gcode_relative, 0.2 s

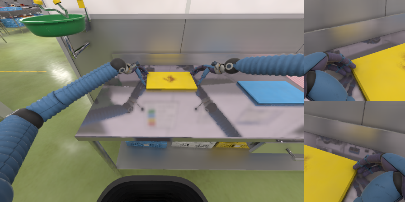R 829 -302 20, 5 61 -79, 100 3 9, 116, tips 15 -27 139, 23 111 142, 5 112 142, -11 112 137. L 827 49 20, 6 -60 -80, -100 3 -9, 116, tips 15 27 139, 23 -111 142, 5 -112 142, -11 -112 137. Camera 137 -1 453, 73 1 -69, 1 -100 0

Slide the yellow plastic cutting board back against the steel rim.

T1 G91 G1 X45.5 Y7.7 Z0.8 A0.7 B0.3 C-0.3 S116.2
T2 G91 G1 X46.3 Y8.7 Z0.0
